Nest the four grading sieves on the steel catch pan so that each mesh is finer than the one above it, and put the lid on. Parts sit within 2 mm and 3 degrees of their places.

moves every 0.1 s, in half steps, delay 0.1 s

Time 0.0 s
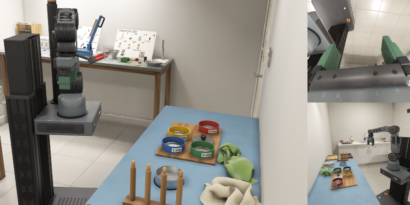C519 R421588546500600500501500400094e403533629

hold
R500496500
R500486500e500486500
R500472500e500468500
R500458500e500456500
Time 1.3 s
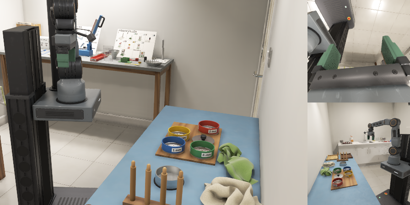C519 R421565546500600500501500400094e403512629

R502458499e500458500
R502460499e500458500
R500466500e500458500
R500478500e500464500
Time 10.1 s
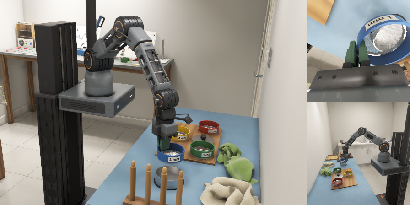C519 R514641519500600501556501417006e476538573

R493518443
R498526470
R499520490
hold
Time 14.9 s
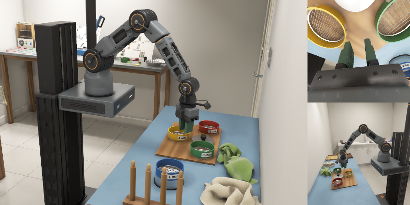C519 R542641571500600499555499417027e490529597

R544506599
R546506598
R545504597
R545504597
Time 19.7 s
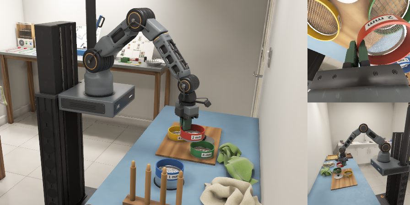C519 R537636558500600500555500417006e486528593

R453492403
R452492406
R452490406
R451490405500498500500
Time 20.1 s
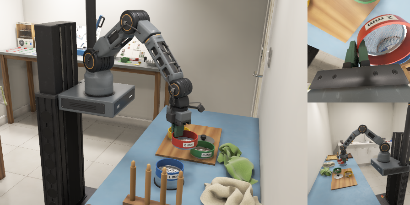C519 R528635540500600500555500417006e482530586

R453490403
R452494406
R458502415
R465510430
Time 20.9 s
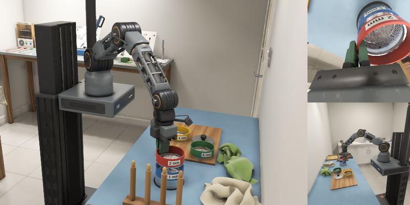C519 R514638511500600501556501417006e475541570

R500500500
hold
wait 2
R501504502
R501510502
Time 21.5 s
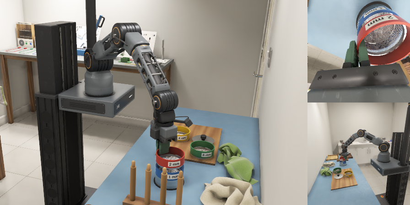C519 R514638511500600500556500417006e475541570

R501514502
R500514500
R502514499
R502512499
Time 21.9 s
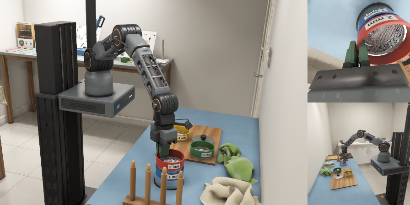C519 R514641511500600500556500417006e476543569

R500512500
R500510500
hold
R501502502500500500500
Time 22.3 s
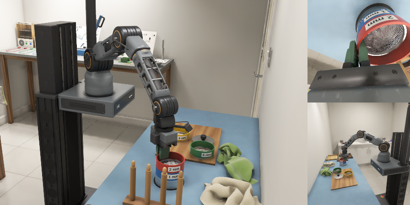C519 R514643511500600500556500417006e476544569

hold
hold
R498502501500500500521
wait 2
R500502500
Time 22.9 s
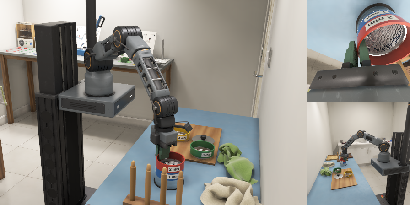C519 R514643511500600500556500417018e476544569

hold
hold
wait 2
R500486500
R500472500
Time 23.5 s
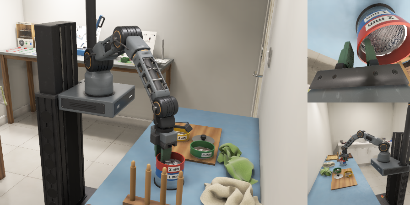C519 R514643511500600500556500417027e476544569

R500460500
R501458504
R505462533
R508470564
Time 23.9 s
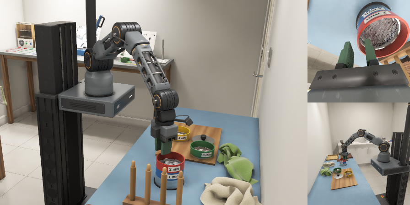C519 R514635512500600500556500417027e475537572

R511484591
R513498606
R514510610
R514514610500498500500
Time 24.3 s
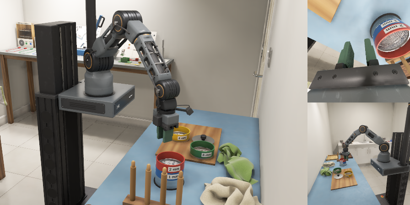C519 R516633529500600499556500417027e475529580

R515516609
R515518609
R514520607
R514520607503498500500
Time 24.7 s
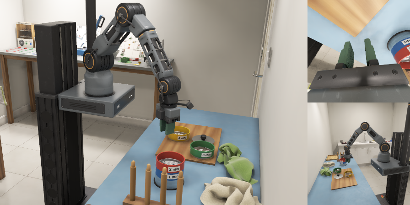C519 R520637555500600499557499418027e479522593

R515518609
R515518609
R515518609
R514518604
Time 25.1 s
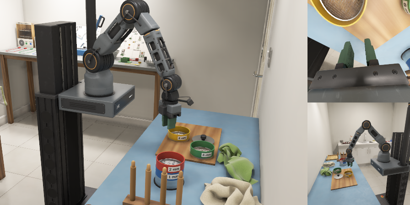C519 R523640578500600500557500418027e483520603

R513516587
R508512567500498500500
R503506537
R502502511
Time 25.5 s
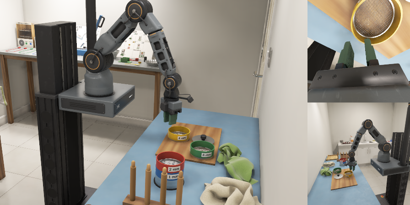C519 R525644595500600499558500419027e486520610

hold
hold
R511512506
R520524511
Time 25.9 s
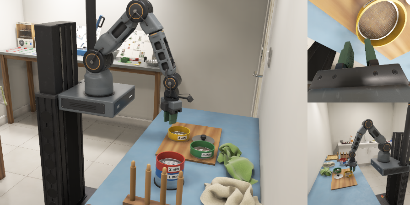C519 R525644596500600500558500419027e487520610

R519538510
R511546506
R505542503
R503530500
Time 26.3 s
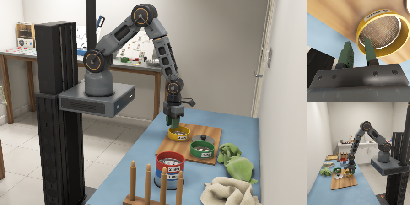C519 R529652598499600500558500419027e494527609

R502516499
hold
hold
hold
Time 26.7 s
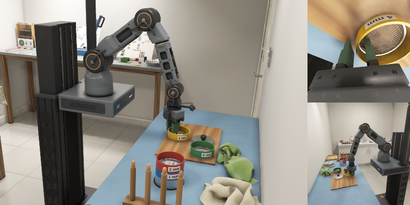C519 R529655598500600500558500419027e495529609

R500500500500500500473
hold
hold
hold
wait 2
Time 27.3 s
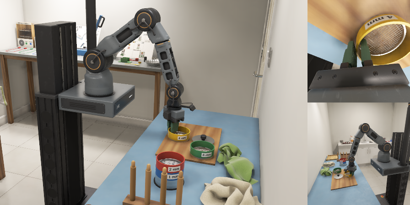C519 R529655598500600500558500419007e495529609

hold
hold
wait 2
R500478497
R498454491
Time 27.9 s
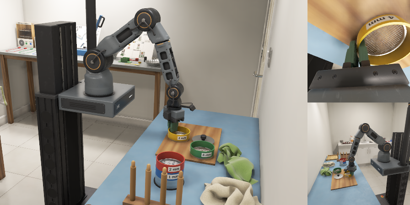C519 R529654598500600500558500419006e494527609

R495432473
R490426453
R486432430
R483444411500502500500
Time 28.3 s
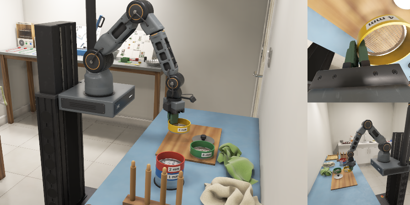C519 R527639588500600500558500419006e484519607

R483460395
R483474390
R482482388
R482484388
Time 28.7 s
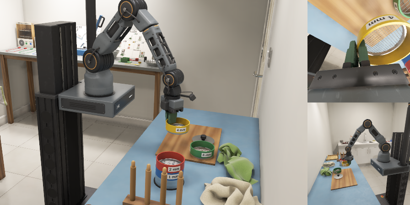C519 R523632566500600500557500418006e478518598

R481486390498502501500
R481486390
R482486388
R482486388
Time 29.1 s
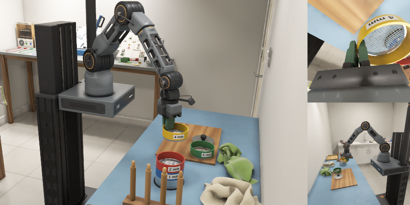C519 R519629542500600500557501418006e476523588

R482486388499502498500
R483486390
R483492398
R483502414
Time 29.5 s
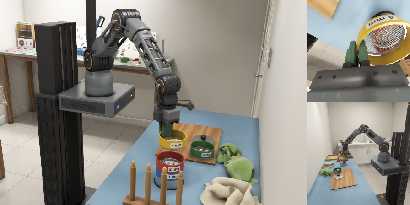C519 R515627519500600500556500417006e474531577

R488516444
R496526471
R501520492
hold
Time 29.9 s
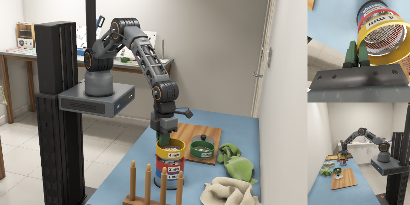C519 R514631511500600500556500417006e474537572

hold
R500500500
R500502500
R501508502
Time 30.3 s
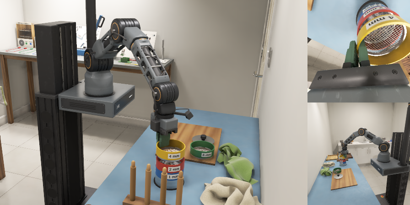C519 R514631511500600500556500417006e474537572

R503514503
R504516502
R502514499
R500512500
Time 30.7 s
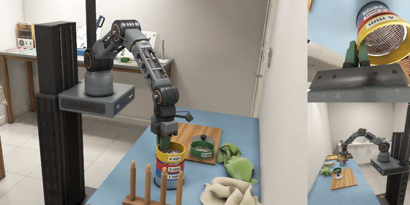C519 R514634511500600500556500417006e475539571

R500512500
R500512500
R500510500
hold
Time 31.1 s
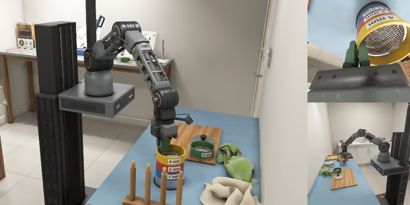C519 R514636511500600500556500417006e475540570

hold
R500500500
hold
hold
hold
R500500500500500500521
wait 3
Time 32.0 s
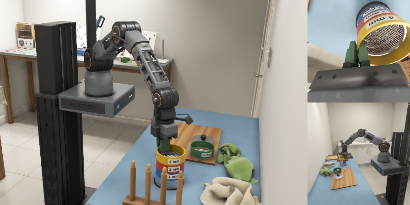C519 R514636511500600500556500417007e475540570

hold
hold
hold
hold
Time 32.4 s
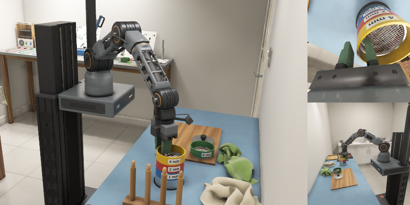C519 R514636511500600500556500417027e475540570

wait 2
R500490500
R500480500
R500466500
R502458506
R518460527
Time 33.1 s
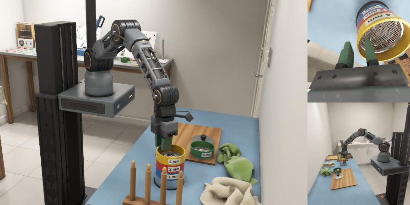C519 R514631511500600500556500417027e474536572

R535472552
R550494573
R558516582500498500500
R561532585
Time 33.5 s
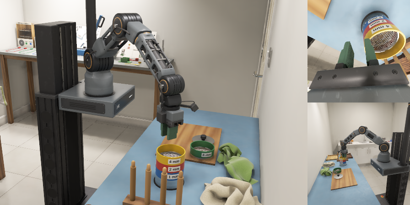C519 R522627523500600500556500417027e478531580

R561538585500498500500
R558540585
R557540583
R556540579502498499500
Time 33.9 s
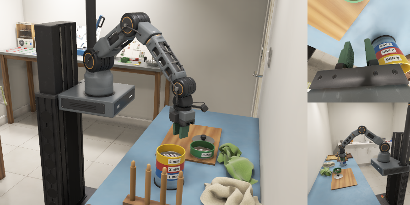C519 R533634539500600499557500418027e484532585

R553540576
R545534564500498500500
R535526549
R518514527
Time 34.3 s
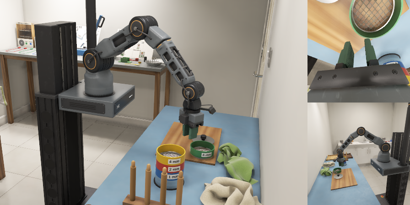C519 R544642555500600499558500419027e492536590

R505504509
hold
hold
R511512506
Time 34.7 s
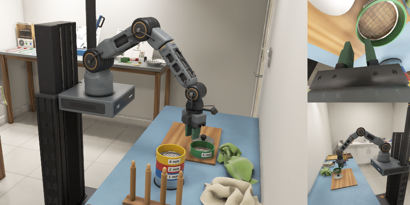C519 R547644558500600499558500419027e494537592

R519524513
R518540511
R511546506
R504542502
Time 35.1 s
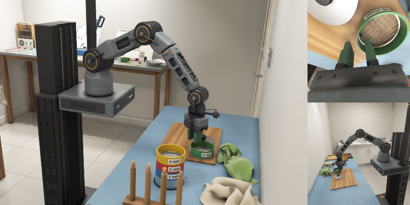C519 R550651560500600500558500419027e497543592

R503530500
R500516500
hold
hold
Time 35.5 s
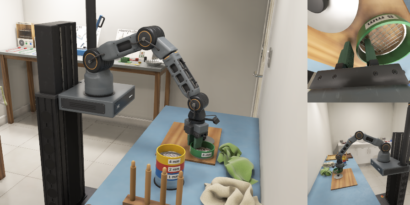C519 R550655560500600499558500419027e499546591

R500500500500500500473
hold
hold
hold
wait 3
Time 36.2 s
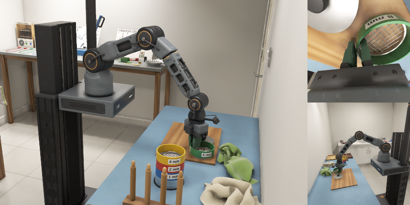C519 R550655560500600500558500419007e499546591

hold
hold
hold
R499480498
R496458495
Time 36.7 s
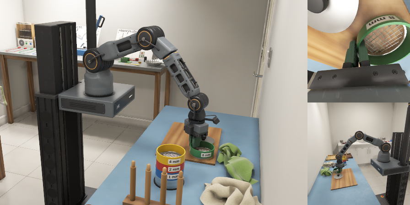C519 R550654560500600500558500419006e498545591

R491436489
R486424481
R475418466
R464422452
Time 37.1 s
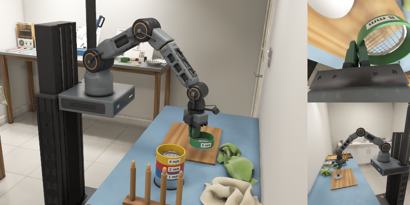C519 R547639556500600499558500419006e492535592

R453436437500502500500
R448450428
R444462421501502502500
R443468420
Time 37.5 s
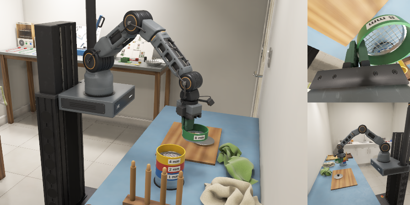C519 R536627541500600500557500418006e484530587

R442472418
R440474419
R440476419500502500500
R443480422
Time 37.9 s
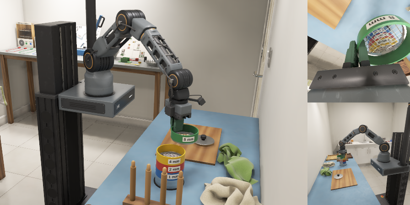C519 R524622524500600501557501418006e477530580

R447486430
R454496442
R471512461
R486522481
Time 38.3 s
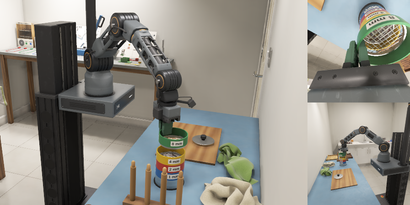C519 R515620512500600501556501417006e473532575

R496516493
hold
R500500500
hold
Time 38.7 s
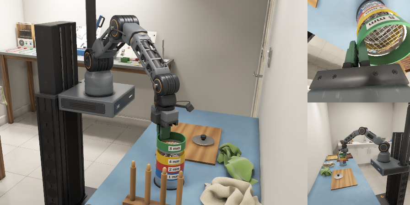C519 R514623511500600501556501417006e473534573

hold
R501504502
R503512503
R503516503
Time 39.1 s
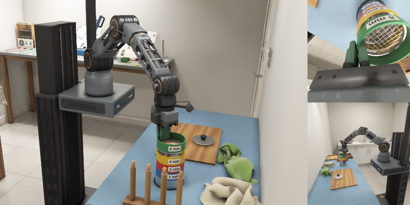C519 R514624511500600501556501417006e473535573

R501516502
R500514500
R500512500
R500510500
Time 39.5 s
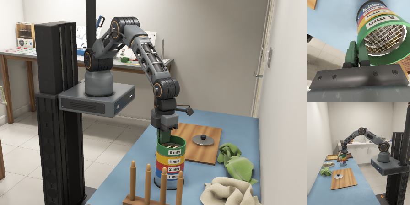C519 R514628511500600501556501417006e474536572

R498508501
R498506501
R500504500500502500500
hold
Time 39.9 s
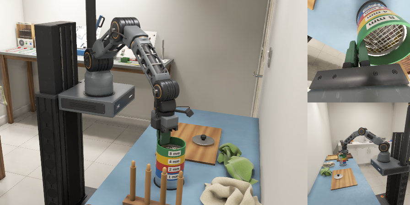C519 R514628511500600500556500417006e474536572

R501504502500500500500
R500500500
hold
hold
hold
R500500500500500500521
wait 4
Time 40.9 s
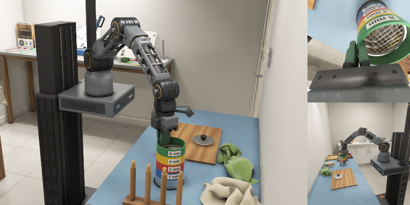C519 R514628511500600500556500417006e474536572

hold
hold
hold
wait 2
R500488500500500500518
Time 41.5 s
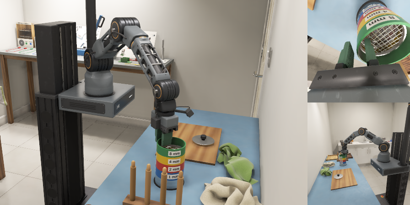C519 R514628511500600500556500417027e474536572

R501476502
R501464502
R502460506
R518460527
